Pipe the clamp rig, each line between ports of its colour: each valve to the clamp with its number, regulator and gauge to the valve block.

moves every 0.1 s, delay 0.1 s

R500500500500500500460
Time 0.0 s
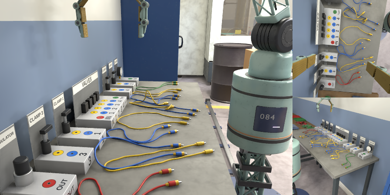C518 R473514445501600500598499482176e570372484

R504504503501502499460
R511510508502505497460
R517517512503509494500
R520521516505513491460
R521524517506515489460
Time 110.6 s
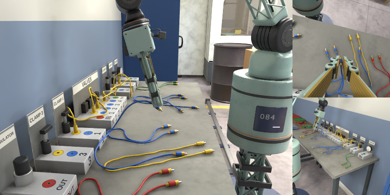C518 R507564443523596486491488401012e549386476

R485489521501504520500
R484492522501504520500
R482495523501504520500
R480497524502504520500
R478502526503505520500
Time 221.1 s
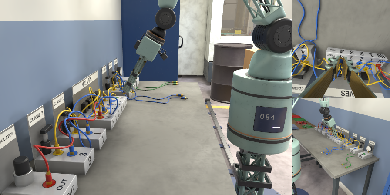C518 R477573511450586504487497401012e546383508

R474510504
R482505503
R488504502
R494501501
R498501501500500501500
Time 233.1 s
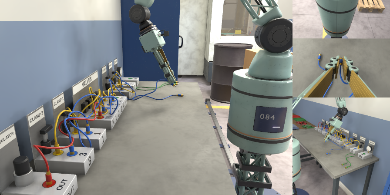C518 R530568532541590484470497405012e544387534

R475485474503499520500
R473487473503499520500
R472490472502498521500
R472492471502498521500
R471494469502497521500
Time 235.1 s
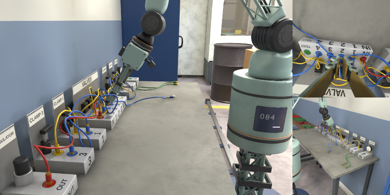C518 R463576487449586503487496401012e539390490

hold
hold
hold
hold
hold
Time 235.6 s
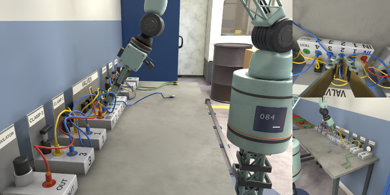C518 R462577488448586503487496401012e538391490

hold
hold
hold
R500502499501500501500
R500504499503500501500
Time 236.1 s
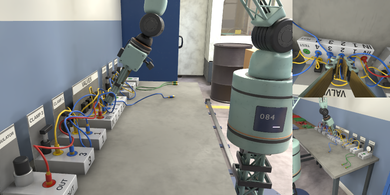C518 R462577488448586503487496401012e538391490

R500506499503500501500
R501506500
R501506501
R500507500
R500508500
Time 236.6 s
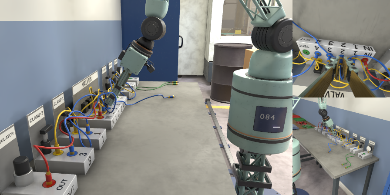C518 R462579487447585506487499401012e536393488

R500509500
R501510501
R501512501
hold
hold
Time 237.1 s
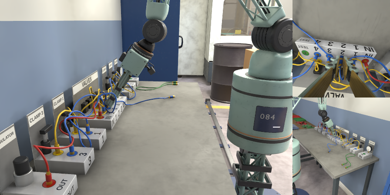C518 R462581487446584506487499401012e534395487

R500500500500500499500
hold
hold
hold
hold
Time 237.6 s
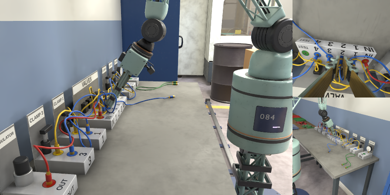C518 R462581487447584506487499401012e535395487

hold
R500495500501500498500
R499489500
R498485501
R497487502
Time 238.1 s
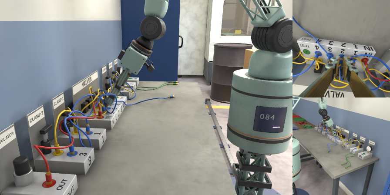C518 R462578487448585506488500401012e536393488

R497493502
hold
hold
hold
hold
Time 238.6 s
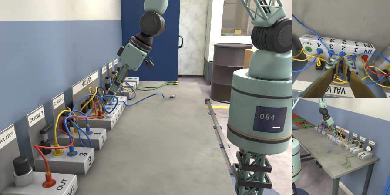C518 R462575488447585506488500401012e539390489

hold
hold
R500499499500506500500
R501499497501511500500
R503500495502514500500
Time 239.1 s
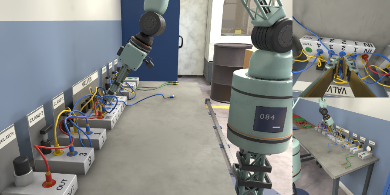C518 R462575488447585507485499401012e539390488

R504501496502514501500
R504501496502514501500
R504500496502514501500
R503501496502514500500
R503502497502514500500
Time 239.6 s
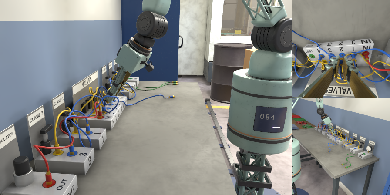C518 R463575486451584523459501409012e540392478

R503503497502514500500
R503503497502514501500
R502503497502514501500
R501502497502513501500
R501501498501509500500
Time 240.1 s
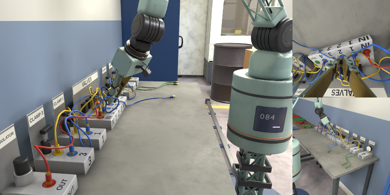C518 R465576485457583536437502422012e539396469

hold
hold
hold
R501505501
R500510502
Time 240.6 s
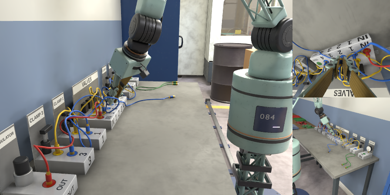C518 R465577484460583539433503426012e538397467

R492509503
R483504504
R478500505
R479500506
R486500503
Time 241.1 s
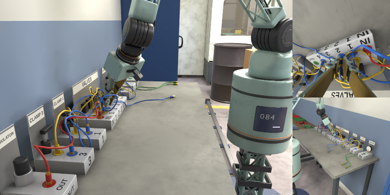C518 R458580486460583540433503426012e534400468

R495500500500499502500
R507499498
R515499497
R515498496
R508497496
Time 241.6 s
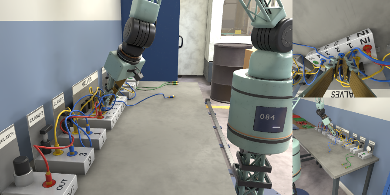C518 R460579486458582539434502425012e534400468

R503498499
hold
hold
R500500500
hold
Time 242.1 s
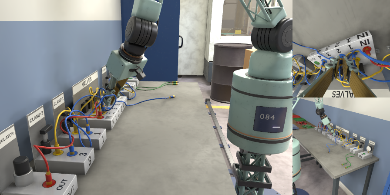C518 R461579485459582539434502425012e536399468

hold
hold
hold
R500502499499500500500
R501504498499500501500
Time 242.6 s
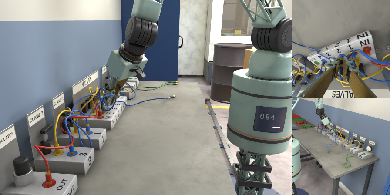C518 R461579485459582539434502425012e536399468

R500506498499500501500
R500506499
R500506500
R500507500
R500508500
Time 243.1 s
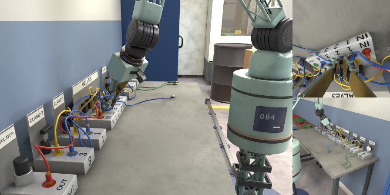C518 R462581485458582538433501425012e534400467

R499509499
R499509499
hold
R500506500
hold
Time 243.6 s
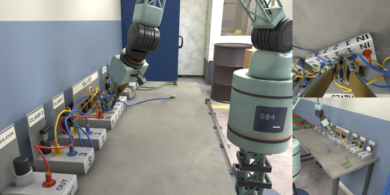C518 R462582485457581539433501426012e533402465

hold
R500504499499500498514
R500503499499500498512
R500502499
hold
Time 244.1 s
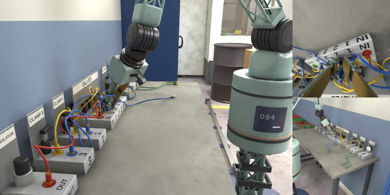C518 R462583484458582539433501425023e533402466

R500501500499500500500
hold
hold
hold
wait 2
R505491495
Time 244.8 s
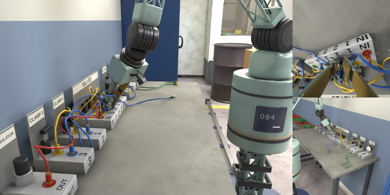C518 R462583485458582538433501426023e533402466

R512480490500499500500
R522467487498497500500
R527464488496494499500
R529465491493490498500
R529470495490487497500
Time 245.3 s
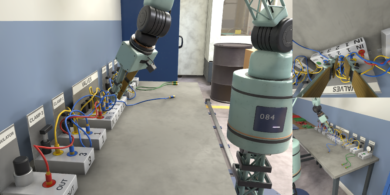C518 R471569479456584532438498421024e545391468

R531475502488486495500
R535478507487486493500
R534486517487488491500
R532494525488490489500
R524499525491493490500
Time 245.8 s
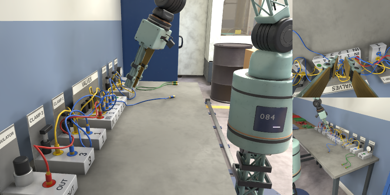C518 R487558482459591505457486411024e566373488

R516501517494496493500
R508505511497498495500
R505506509498499497500
R505505509498499497500
R506503509498499497500
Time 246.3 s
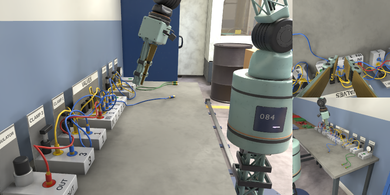C518 R493558490467594495461482410024e569370500

R506503510498498496500
R506502509
R505501509499499497500
R505502508498498496500
R506503511498498496500
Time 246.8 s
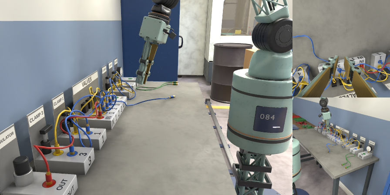C518 R495558494472596490463480409024e569370505

R510503521497496493500
R515503532495493489500
R517505541495490486500
R518507541496489485500
R518507538498488484500
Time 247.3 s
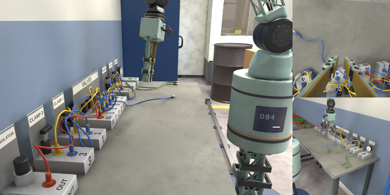C518 R502560508490598481471479407024e566371516

R518507535500488484529
R517508532503487484500
R516507531504487484500
R514507529505487484500
R514507527506487484500
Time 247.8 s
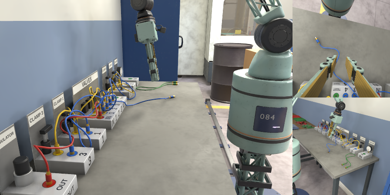C518 R511563525520596481487483402043e555378528

R514509524507487484500
R514511523507487484500
R512512521507487484500
R511512520507488484500
R510512518507488485500
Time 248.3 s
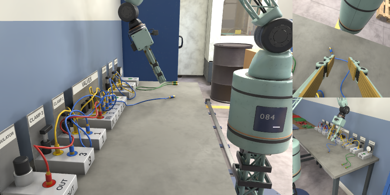C518 R518568537547588496506492400053e540389530

R510512516508487485500
R511512514508487485500
R511514512508487484500
R511515511508487484500
R509516509508487485500
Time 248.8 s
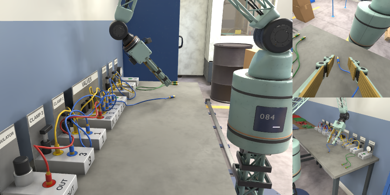C518 R525575545567572516525499403053e522405526

R508516506507488486500
R508515504506489488500
R507513501505490490500
R507510500504492492500
R506508499503495494500
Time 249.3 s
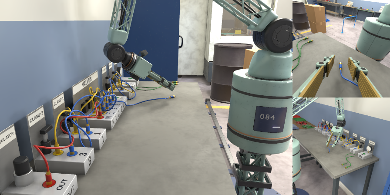C518 R529582548576554536543500410053e507423517

R505507500
R503505500501499498500
hold
hold
hold
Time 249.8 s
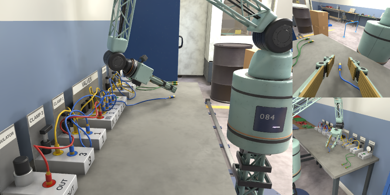C518 R531585548578549540546500411053e502430513

R501510500499498501473
R502520500499496500500
R502523499500495500500
R501519498
R500512499
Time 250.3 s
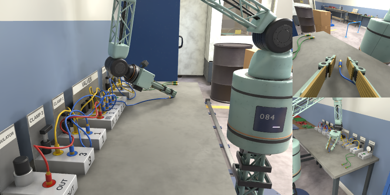C518 R531592548576549543550499413036e499434511

R499507501
R500503501
hold
hold
R500501500500500500490
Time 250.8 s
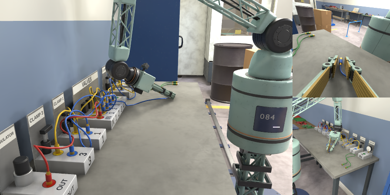C518 R531594548575550544550500414026e498437511

R500501500500500500490
R500501500500500500490
R500501500500500501490
R500501500500500500484
hold
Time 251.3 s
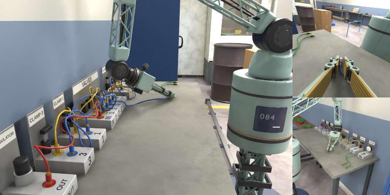C518 R531594548575550544550500414013e498437511

hold
hold
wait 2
R500491501499500503500
R500481503498500507500
R499472505497501512500
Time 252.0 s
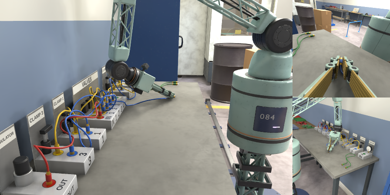C518 R531594548575550544550500414012e498436511

R498471507497501515500
R496471509496502517500
R494472510496503518500
R492473510496504518500
R491475511497504518500
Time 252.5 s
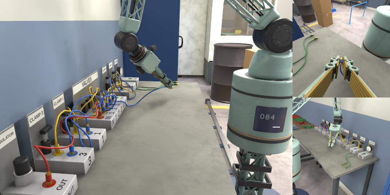C518 R529579552559571539547508412012e519407517

R491478512497504518500
R491480513497505518500
R490483513497505519500
R490486514497505519500
R490487516497504518500
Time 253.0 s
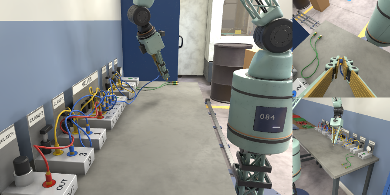C518 R524568558536588530535517408012e544386525

R488486517497505518500
R487486518497505519500
R485488519497506519500
R483492519496506519500
R482494518496506518500
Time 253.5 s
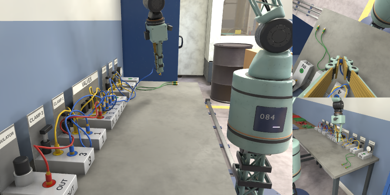C518 R518561567508597523520521404012e564374533

R481498519496506518500
R478501520496506518500
R477507521495506518500
R477511520494506518500
R475513521493506518500
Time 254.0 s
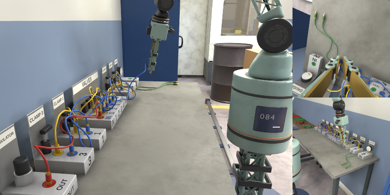C518 R507561577480597515503516401012e571372543

R473515520492506518500
R470518519492506517500
R468521517491506517500
R465521513493504513500
R462519509496501508500
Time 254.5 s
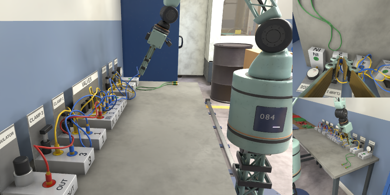C518 R494569586457590507490503401012e562382561

R465515505
R471511504
R480506502
R488504501
R494502500
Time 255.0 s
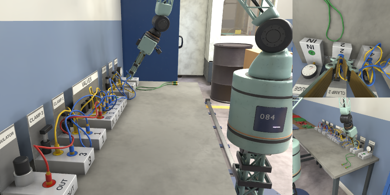C518 R477576590449586503488496401012e552391567

hold
hold
hold
hold
hold
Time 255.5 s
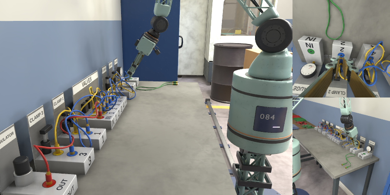C518 R475577590448586503488497401012e551392567

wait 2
R501502501501500500500
R502504502502500500500
R502506502
R502506501
R501506500
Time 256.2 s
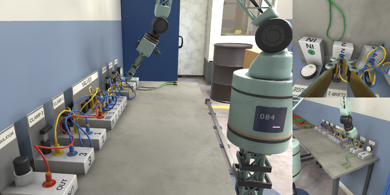C518 R476578591448585505488498401012e550393567

R501506500
R501507500
R500507501
R500508501
R499509501500501499500
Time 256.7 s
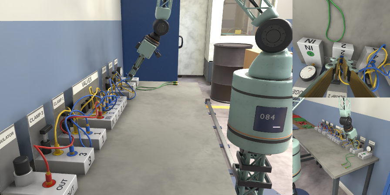C518 R476580591447585505488498401012e548395569

R499508501
hold
hold
R501504500500500498514
R501503500500500499511
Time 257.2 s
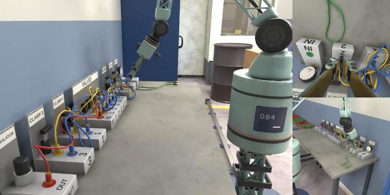C518 R476581591447585505487498401012e547396569

hold
R500502500500500499500
hold
hold
hold
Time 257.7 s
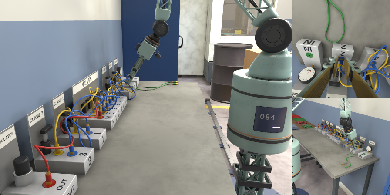C518 R476582590448585505487498401023e547396569

hold
hold
R508490499
R516478498
R525465498502500498500
R530463498504499494500
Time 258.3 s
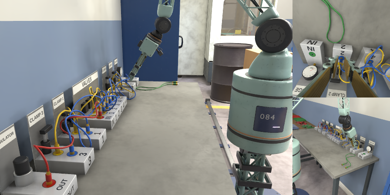C518 R481576590448585505487499401023e551392568

R533464497506498489500
R535468497508498485500
R535475500509498482500
R536481502508499480500
R535489508506500479500
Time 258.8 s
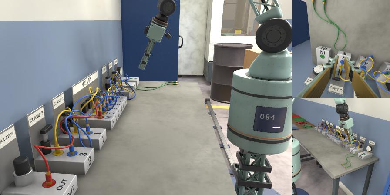C518 R498559589466593515492513401023e570375552

R532497512505502479500
R529501518503503479500
R527504522503504478500
R524506524501504478500
R522507524501505479529
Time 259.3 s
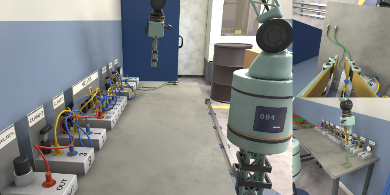C518 R514559597500598520495520402023e570374549

R522508523500505479500
R522510522499505479500
R520512521498505479500
R519512520497506480500
R518514519496506480500
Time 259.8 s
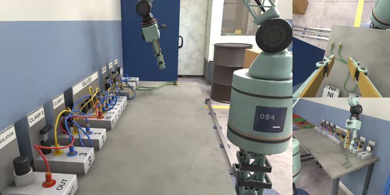C518 R525563608534593515494518402052e556385560

R519517518495506480500
R518519514495505481500
R517520512494505481500
R516521509493505482500
R516524508492505482500
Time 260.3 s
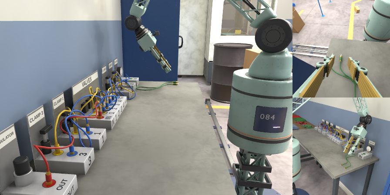C518 R534572616562578500488510401052e540405576

R515523505493505483500
R513521503493504485500
R511517501494503488500
R509514500495502491500
R506511499
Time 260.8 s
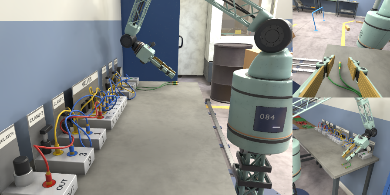C518 R541582618579559485482500402052e527430591

R504509499
hold
hold
R500500500
hold
